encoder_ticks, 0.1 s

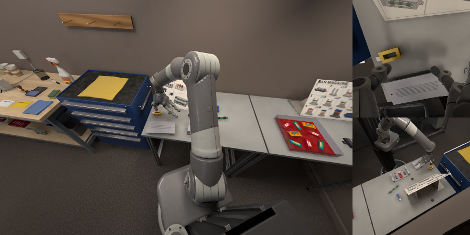R joints 17 39 26 95 -39 58 133, 650 16 89, 2 -3 -100, -63 -78 1, 92, tips 0 -59 176, 30 124 157, 0 57 178, -30 124 157. Torso joints 774. Base. Camera 12 131 788, 59 -21 -78, -34 -94 0
2238,2497,2344,3127,1600,2711,3560,92,0,-59,176,30,124,157,0,57,178,-30,124,157,774,0,0,2048

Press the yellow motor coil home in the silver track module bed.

2193,2539,2348,3082,1551,2678,3491,92,0,-58,176,30,124,157,0,57,179,-30,124,157,774,0,0,2048
